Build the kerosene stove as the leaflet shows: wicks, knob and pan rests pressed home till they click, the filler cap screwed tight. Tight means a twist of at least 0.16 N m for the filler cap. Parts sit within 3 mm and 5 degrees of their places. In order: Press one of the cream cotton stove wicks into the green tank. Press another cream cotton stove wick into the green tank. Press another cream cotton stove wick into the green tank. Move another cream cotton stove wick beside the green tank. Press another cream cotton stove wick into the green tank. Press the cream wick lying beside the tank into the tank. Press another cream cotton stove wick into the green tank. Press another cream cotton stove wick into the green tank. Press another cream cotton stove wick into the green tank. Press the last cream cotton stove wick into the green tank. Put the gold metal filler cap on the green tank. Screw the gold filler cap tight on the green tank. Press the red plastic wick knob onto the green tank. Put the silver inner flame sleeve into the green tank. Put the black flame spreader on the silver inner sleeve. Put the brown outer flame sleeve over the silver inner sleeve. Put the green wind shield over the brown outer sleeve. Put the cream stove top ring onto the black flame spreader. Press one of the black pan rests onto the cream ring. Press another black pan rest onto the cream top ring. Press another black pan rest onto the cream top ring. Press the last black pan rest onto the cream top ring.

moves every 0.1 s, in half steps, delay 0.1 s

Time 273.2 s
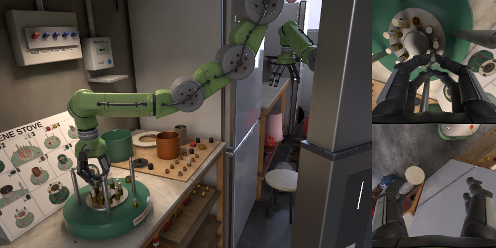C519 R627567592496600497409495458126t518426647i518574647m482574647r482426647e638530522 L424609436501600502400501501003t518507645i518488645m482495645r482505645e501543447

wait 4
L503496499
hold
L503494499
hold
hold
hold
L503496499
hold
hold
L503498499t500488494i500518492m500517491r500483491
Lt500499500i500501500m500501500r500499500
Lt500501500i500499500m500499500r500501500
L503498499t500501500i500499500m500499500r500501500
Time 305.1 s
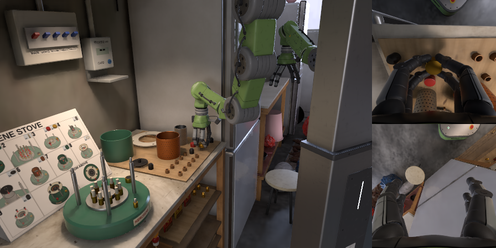C519 R627567593496600497409495458126t518426647i518574647m482574647r482426647e638530521 L516624539498600501450500413006t520509645i518487645m482486646r482513645e547563469

L498460496500498500500
L495458485500488500500
L489462471500476500500
L483470461500468500500
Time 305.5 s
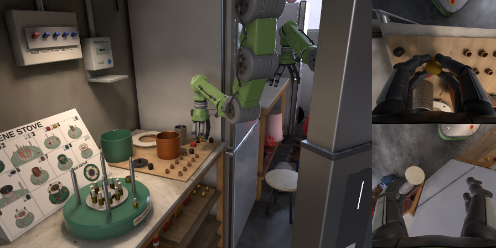C519 R627567593496600497409495458126t518426647i518574647m482574647r482426647e638530521 L514615536498600502458501409005t520509645i518487645m482486646r482513645e547563467

L482478455498464499500
L480482454498464499500
L479480456500464500500
L480480454500462500500
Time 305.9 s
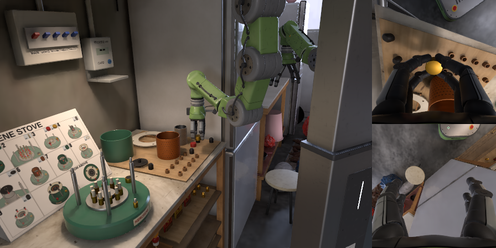C519 R627567593496600497409495458126t518426647i518574647m482574647r482426647e638530521 L510611527498600502484501401005t520509645i518487645m482486646r482513645e548563462

L480482454498462499500
L477484455497464501500
L473486455497464501500
L470490455500464500500
